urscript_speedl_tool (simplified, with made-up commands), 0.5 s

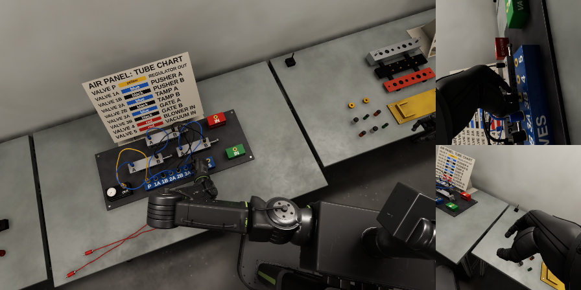R 644 840 348, -38 91 -18, -42 0 91, 15, tips 13 20 105, 13 58 105, 6 37 62, -8 34 55, -18 33 50. L -111 1158 339, -62 70 36, -42 9 -90, 13, tips 13 -22 104, 13 -58 105, 5 -36 62, -8 -34 55, -18 -33 50. Base. Camera 1220, -1 94 35, 100 1 0

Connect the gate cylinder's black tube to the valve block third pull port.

right: speedl(in_tool([0.000, 0.000, 0.000, 0.00, 0.00, 0.00]), a=5)
right: rq_move(210)
right: set_thumb([0.000, 0.000, 0.000])
right: set_index([0.000, 0.000, 0.000])
right: set_middle([0.000, 0.000, 0.000])
right: set_ring([0.000, 0.000, 0.000])
right: set_little([0.000, 0.000, 0.000])
left: speedl(in_tool([-0.032, -0.005, -0.029, 0.00, 0.00, 0.00]), a=5)
left: rq_move(216)
left: set_thumb([0.000, 0.000, 0.000])
left: set_index([-0.001, 0.002, 0.000])
left: set_middle([0.000, 0.000, 0.002])
left: set_ring([0.000, 0.000, 0.000])
left: set_little([0.000, 0.000, 0.000])
set_base([0.000, 0.000, 0.000])
